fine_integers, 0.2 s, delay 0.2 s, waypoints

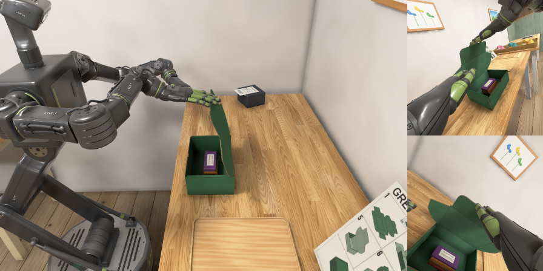R 544 -32 1054, 37 0 -93, 93 0 37, 28, tips 55 104 74, 26 141 99, 4 154 102, -17 143 99, -40 122 85. L 469 178 975, 5 -50 -86, -74 56 -37, 30, tips 55 -104 75, 26 -143 97, 5 -153 102, -18 -145 97, -40 -123 85. Base. Camera 627 -921 1543, -5 84 -55, 100 3 -5
54376,-3203,105391,20182,20106,3878,2794,5521,10414,7399,2632,14052,9934,403,15364,10210,-1739,14299,9913,-3953,12242,8510,46923,17797,97481,11845,-26242,7410,2962,5535,-10358,7477,2641,-14347,9657,474,-15294,10204,-1774,-14530,9705,-3991,-12327,8510,0,0,0

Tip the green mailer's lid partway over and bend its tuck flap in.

54406,-3272,104763,20429,20350,3445,2732,5585,10404,7327,2643,14137,9995,439,15465,9910,-1839,14299,9913,-3972,12224,8521,47479,15334,98107,12222,-23434,8717,2943,5537,-10353,7531,2634,-14350,9652,392,-15208,10256,-1771,-14514,9678,-4005,-12375,8398,7,-12,-1
